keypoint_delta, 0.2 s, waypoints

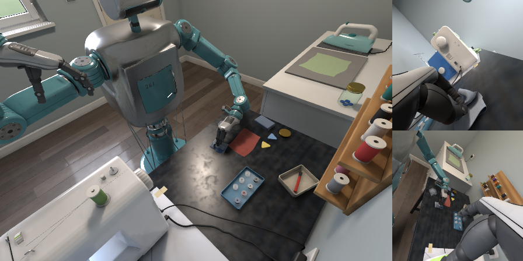R -356 241 397, 0 100 0, 96 0 27, 96, tips 15 -12 123, 21 106 124, 4 106 125. L 52 668 563, -31 85 -43, 47 53 71, 0, tips 16 -40 123, 17 -54 124, 7 -44 64. Camera 693, -6 71 70, 100 9 0

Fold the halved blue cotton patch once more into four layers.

R500500500t500500500i500500500m500500500 L500500500504504506496495494t499510501i498490501m499501508
